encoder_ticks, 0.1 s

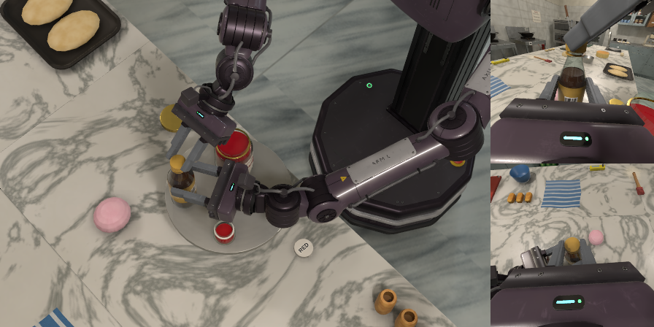R joints 106 9 -91 51 -62 -18 -56, 780 -44 261, 74 5 -67, 7 -100 0, 29. L joints 85 14 -111 41 22 32 -78, 784 -40 184, 47 -88 -8, -88 -47 0, 52. Torso joints 683. Camera 1130 521 1579, -30 -32 -90, -73 69 -1
3250,2151,1011,2629,1342,1840,1411,29,3010,2212,785,2517,2296,2414,1162,52,683

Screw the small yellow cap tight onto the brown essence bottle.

3253,2082,1010,2552,1293,1791,1492,0,3012,2212,783,2520,2290,2406,1164,43,683
